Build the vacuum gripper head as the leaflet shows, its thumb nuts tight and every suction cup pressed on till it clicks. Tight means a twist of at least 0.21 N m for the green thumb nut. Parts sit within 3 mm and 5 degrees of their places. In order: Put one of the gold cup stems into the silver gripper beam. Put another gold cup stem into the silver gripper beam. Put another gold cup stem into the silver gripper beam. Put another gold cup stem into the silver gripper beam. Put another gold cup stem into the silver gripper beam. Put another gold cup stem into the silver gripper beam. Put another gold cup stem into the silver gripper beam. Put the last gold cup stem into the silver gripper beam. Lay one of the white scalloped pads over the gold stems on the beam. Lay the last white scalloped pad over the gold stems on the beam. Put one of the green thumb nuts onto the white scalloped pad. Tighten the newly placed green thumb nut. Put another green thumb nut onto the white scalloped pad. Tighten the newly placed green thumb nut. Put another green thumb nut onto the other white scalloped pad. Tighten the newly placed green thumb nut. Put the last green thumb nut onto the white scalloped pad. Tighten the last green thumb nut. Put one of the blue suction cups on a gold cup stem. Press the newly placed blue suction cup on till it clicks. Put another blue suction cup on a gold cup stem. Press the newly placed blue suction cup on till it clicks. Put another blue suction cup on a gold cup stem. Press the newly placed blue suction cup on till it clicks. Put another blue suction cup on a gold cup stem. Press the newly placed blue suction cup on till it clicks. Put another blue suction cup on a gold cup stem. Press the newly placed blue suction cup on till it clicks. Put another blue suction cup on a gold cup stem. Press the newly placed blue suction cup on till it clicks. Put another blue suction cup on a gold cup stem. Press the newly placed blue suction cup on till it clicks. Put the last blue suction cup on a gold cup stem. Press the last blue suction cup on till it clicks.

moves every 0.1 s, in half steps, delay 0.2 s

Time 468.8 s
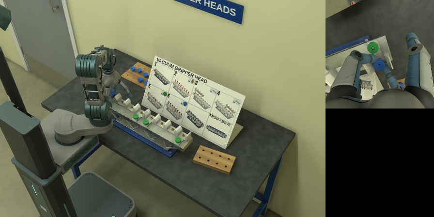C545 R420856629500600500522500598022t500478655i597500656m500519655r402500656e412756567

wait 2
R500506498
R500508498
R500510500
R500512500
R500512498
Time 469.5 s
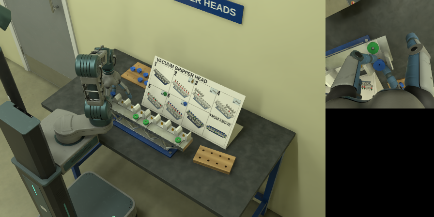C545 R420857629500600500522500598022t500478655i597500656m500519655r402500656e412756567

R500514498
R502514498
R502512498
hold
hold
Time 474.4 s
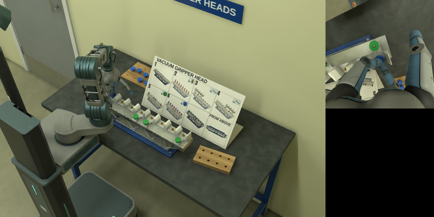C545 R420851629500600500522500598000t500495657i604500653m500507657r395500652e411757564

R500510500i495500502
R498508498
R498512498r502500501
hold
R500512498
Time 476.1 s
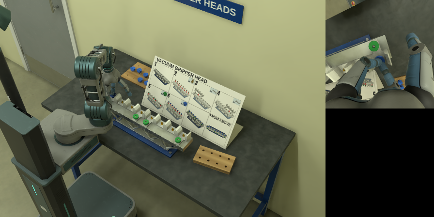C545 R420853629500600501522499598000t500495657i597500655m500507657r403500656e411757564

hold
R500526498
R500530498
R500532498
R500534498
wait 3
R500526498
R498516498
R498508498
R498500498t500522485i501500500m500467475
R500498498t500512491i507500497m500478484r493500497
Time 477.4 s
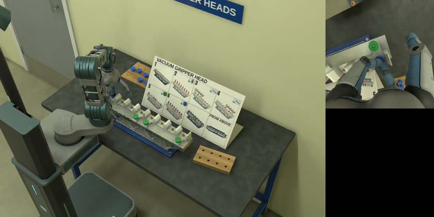C545 R420853629500600501522499598000t500495656i597500655m500507657r403500656e411757564

R500496500t500490500i517500490m500501496r485500492
R500500500t500482501i520500488m500518500r478500486
R500506500t500480502i519500487m500521501r482500487
R500512500t500485501i513500490r487500490
R500516500r492500493
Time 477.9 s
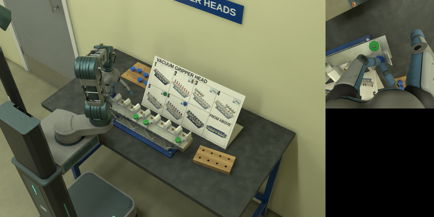C545 R420852629500600500522500598003t500487656i611500648m500509655r390500649e411757564

R500520500
R500520500i502500498
R500516500i501500499
R500512500
R500508500
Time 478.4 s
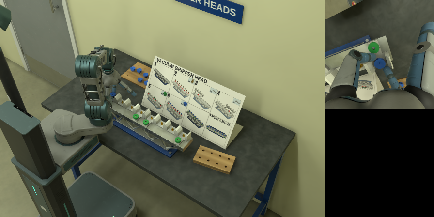C545 R420856629500600500522500598036t500473657i623500639m500528657r376500638e412756566

Rt500498501
hold
Rt500503501m500496500
hold
Rt500504500m500496500
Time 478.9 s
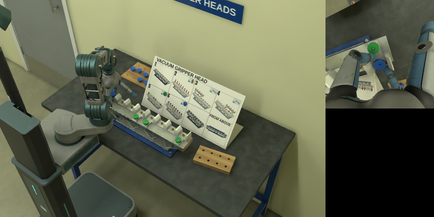C545 R420858629500600500522500598035t500474657i624500638m500528657r376500638e412756567

Rt500505500m500496500
Rt500505500m500496500
Rt500501500m500496500
Rt500507496i498500502m500488494r502500501
Rt500516491i495500505m500475486r505500504
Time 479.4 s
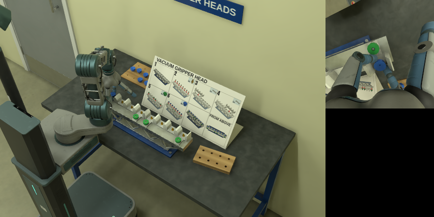C545 R420858629500600500522500598025t500479658i624500638m500523658r376500638e412756567

Rt500523486i493500506m500466478r507500506
Ri493500506m500468479r507500505
Ri493500505m500467479r507500505
Rt500521488i493500505r507500505
Ri493500505r507500505
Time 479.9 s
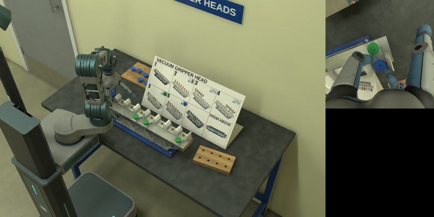C545 R420858629500600500522500598022t500481656i617500644m500521657r383500644e412756567

Ri493500505r507500505
Ri493500505r507500505
Ri494500504r507500504
Ri497500501r508500504
Ri501500500r508500504
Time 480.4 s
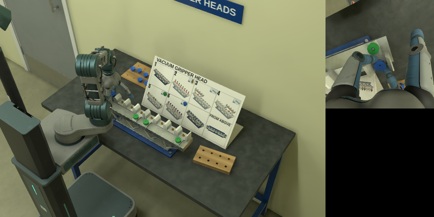C545 R420858629500600500522500598022t500481656i607500652m500521657r393500651e412756567

Ri500500499r506500503
Ri497500501
R500496502i499500501
Ri495500502
hold
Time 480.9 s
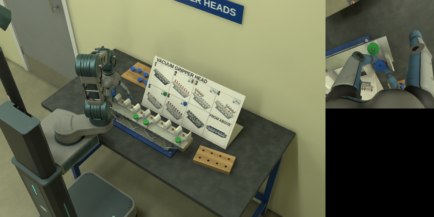C545 R420858629500600500522500598022t500481656i604500653m500521657r402500655e412756567

Ri499500500m500467478
Ri497500501
hold
R500496500
R500492500
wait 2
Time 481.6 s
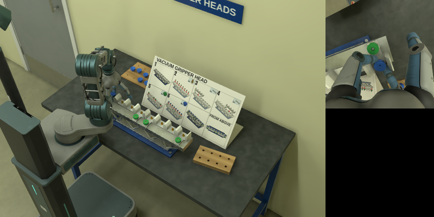C545 R420858629500600500522500598022t500480656i599500655m500521657r402500655e412756568

hold
hold
R500494500
hold
hold
R500494500
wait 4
R500494500
hold
hold
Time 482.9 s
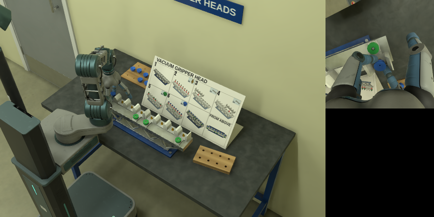C545 R420857629500600500522500598022t500481656i598500655m500521657r402500655e412756567

hold
hold
Rt500520489i499500501m500466477
hold
hold
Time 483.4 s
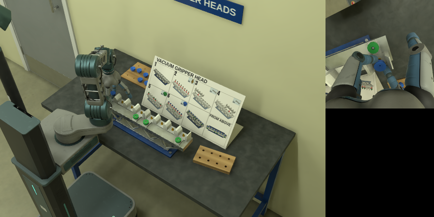C545 R420857629500600500522500598021t500481656i598500655m500521657r402500655e412756567

R500502498
hold
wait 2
R498496500
R498490500
R500488502
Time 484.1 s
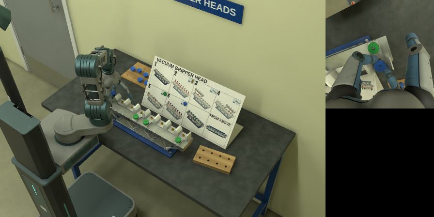C545 R420857629500600500522500598021t500481656i598500656m500521657r402500655e412756567

R502488502
hold
hold
hold
hold
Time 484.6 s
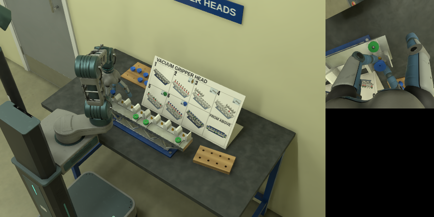C545 R420854629500600500522500598021t500481656i598500656m500521657r402500655e411756566

hold
R498504498
R498510498
R500512498
R502510500
R500508500
R500508500
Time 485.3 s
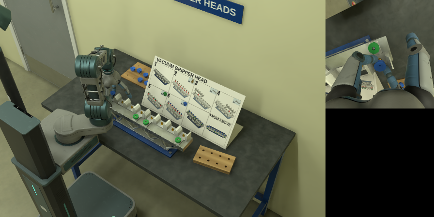C545 R420856629500600500522500598021t500481656i598500656m500521657r402500655e412756566

R498510500
R498510500
R500510498
R500512498
hold
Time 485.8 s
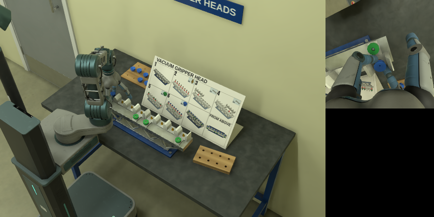C545 R420858629500600500522500598021t500481656i598500656m500520656r402500655e412756567

R500510498
hold
R498504498t500516492
Rm500474482
hold
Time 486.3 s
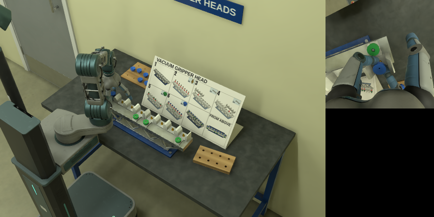C545 R420860629500600500522500598011t500485654i598500656m500515653r402500655e412756568

hold
R500500500500494500500
R500502502500490500500
R500502502500488500500
R500504500500490500500
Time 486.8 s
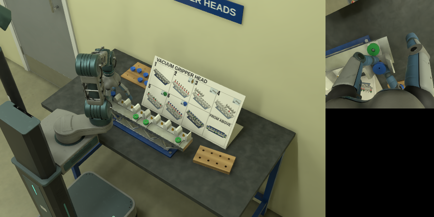C545 R420860629500600500519500598011t500485655i598500656m500514653r402500655e412756568

R500504500500494500500
R498506500
hold
hold
hold
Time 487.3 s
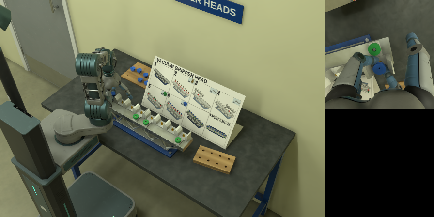C545 R420860629500600500514500599010t500485654i598500656m500514653r402500655e412756569

hold
hold
R500504502
R500502502t500511494m500481488
Rt500504498m500493496
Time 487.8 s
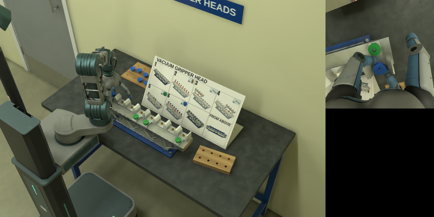C545 R420860629500600499514501599010t500485654i598500656m500514653r402500655e412756569

Rt500499500m500501500
Rt500497500m500503500
Rt500495500m500505500
Rt500489502i513500493m500510502r488500493
Rt500487503i515500491m500512503r485500491
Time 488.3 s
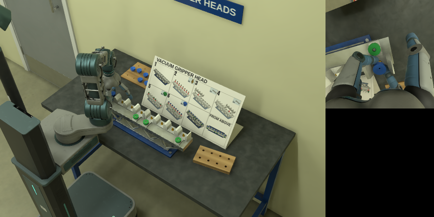C545 R420860629500600500514500599015t500483654i598500656m500517654r402500655e412756569

R500500500t500486504i515500491m500510504r481500488
Rt500488504i513500491m500509504r485500490
Rt500495502i514500489m500504502r487500490
Rt500503499i508500493m500496498r494500496
Rt500509498i501500499m500489496r504500503
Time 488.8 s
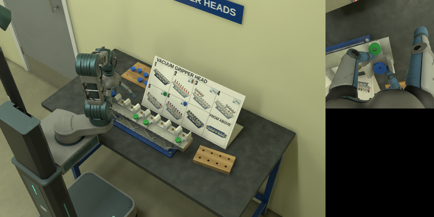C545 R420859629500600500514501599043t500467657i616500645m500529658r382500643e412756569

Rt500501500i503500498m500498499r498500498
Rt500501500i501500500m500496499r500500499
Rt500502500i496500504m500497499r503500502
Rt500504499i493500506m500495498r507500505
Rt500503499i493500506
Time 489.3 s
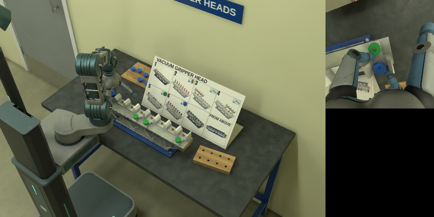C545 R420860629500600500514500599034t500471656i622500640m500524656r379500640e412756569

Rt500501500i494500504m500500501r506500505
R498502500502500498500t500498501i498500502m500504502
R500500500502504498500t500497501m500505502
Rt500497501i499500500m500505501
R500500502500504500500i503500497m500504501r498500499
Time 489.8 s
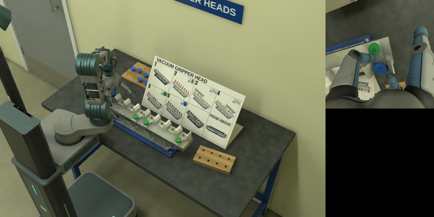C545 R420860629500600500516500599029t500474656i614500647m500522655r387500647e412756569

R500498502t500498501i504500497r496500497
R500496502t500499501i510500491m500504501r489500491
R498496500t500499501m500503501
hold
hold
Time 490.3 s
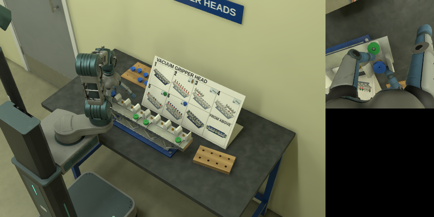C545 R420859629500600500518500598038t500471657i620500642m500527657r381500643e412756569

hold
hold
hold
R500496500
R500492500
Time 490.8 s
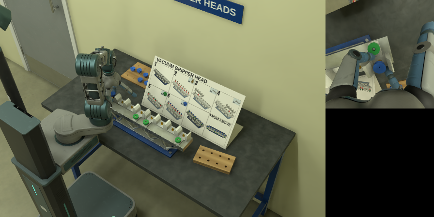C545 R420859629500600500518500598039t500470657i624500638m500529657r377500638e412756568

R500488500
R500486500
R500484500500504500500
R500480498500506500500
R498476500500506500500
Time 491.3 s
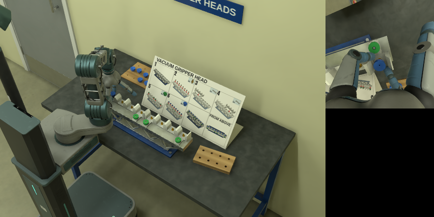C545 R420856629500600500518500598039t500470657i624500638m500529657r376500638e412756567

R498476500500504500500
R500478500e506498491
R500484500
R500492498
R500496502
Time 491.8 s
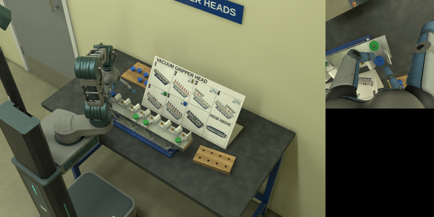C545 R420850629500600500522500598039t500470657i624500638m500529657r376500638e412756563

hold
Rt500506500m500495500
Rt500502499m500497499
R500498500t500509496i498500502m500486494r503500503
Rt500505500i500500499m500496500r499500500
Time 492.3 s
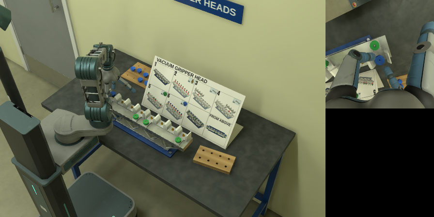C545 R420850629500600500522500598035t500473657i624500638m500527657r376500638e412756563

Rt500502502m500499502
Rt500500502m500502503
Rt500502501m500499502
Rt500508497i499500501m500490496r501500501
Rt500503500i500500499m500498500r500500499
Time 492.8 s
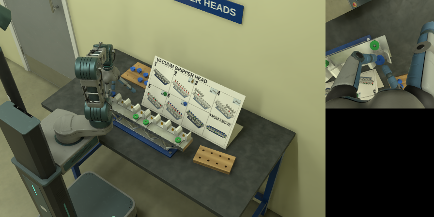C545 R420849629500600500522500598026t500477658i624500638m500522657r376500639e412756563

Rt500506497i499500501m500491496r501500501
Rt500502501i501500499m500499502r499500499
R500502500
Rt500501502m500500502
Rt500503501m500497501
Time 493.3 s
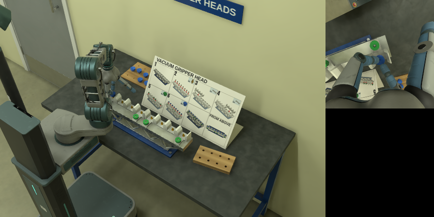C545 R420849629500600500522500598011t500485656i624500638m500515656r376500638e412756563

Rt500504500m500496500
Rt500505500m500495500
Rt500505500m500495500
Rt500505500m500495500
Rt500504500m500495500
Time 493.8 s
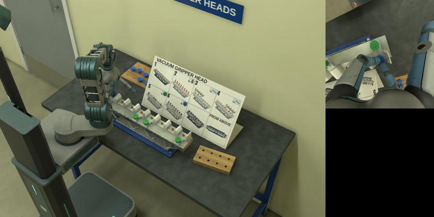C545 R420850629500600500522500598003t500489657i625500638m500511657r376500638e412756563

R500502500t500507496i498500501m500489494r501500501
R500504500t500516490i495500504m500477485r504500504
Rt500523484i493500506m500466474r507500506
Rt500523485i493500505m500466474r507500506
Ri493500505m500467474r507500506
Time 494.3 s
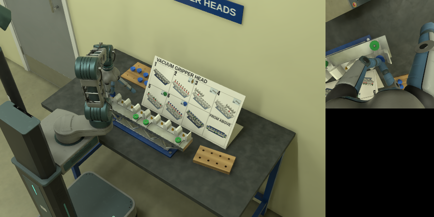C545 R420850629500600500522500598000t500494657i622500640m500507657r378500640e412756563

Rt500522485i493500505r507500505
Ri493500505r507500505
Rt500522485i493500505r507500505
Ri493500505r507500505
Ri493500504r507500504
